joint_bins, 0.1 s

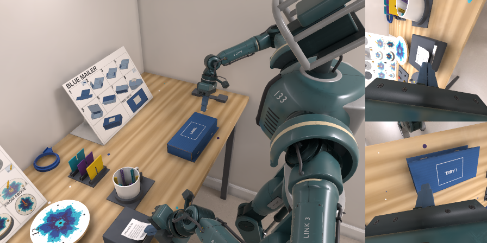R joints 62 84 -81 112 -83 60 -143, 375 -345 96, 9 33 -94, 23 91 35, 0. L joints 42 85 -73 131 25 -38 151, 423 299 112, 68 -18 -71, -69 17 -71, 0. Torso joints 446. Base. Camera 224 749 869, 18 -77 -61, -98 -22 -1

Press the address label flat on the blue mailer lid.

128 128 128 128 128 128 128 0 134 127 132 128 141 123 120 0 128 128 128 128
